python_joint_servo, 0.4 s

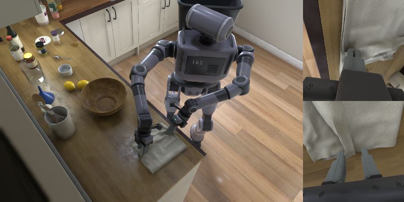R joints 98 30 -109 48 -80 73 -115, 641 -330 60, 21 -4 -98, 73 67 13, 34. L joints 94 -12 -107 62 -85 44 -66, 499 -185 32, 26 -47 -84, 55 -65 53, 3. Torso joints 387. Camera 1218 -273 1193, -62 -2 -78, -7 100 2
right.servo_j([1.714, 0.520, -1.904, 0.834, -1.402, 1.269, -2.003])
right.gripper.move(0.034)
left.servo_j([1.647, -0.205, -1.874, 1.081, -1.488, 0.775, -1.151])
left.gripper.move(0.003)
torso.move(0.387)

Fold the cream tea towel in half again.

right.servo_j([1.722, 0.574, -1.904, 0.875, -1.388, 1.313, -2.024])
right.gripper.move(0.018)
left.servo_j([1.647, -0.205, -1.874, 1.080, -1.487, 0.776, -1.152])
left.gripper.move(0.005)
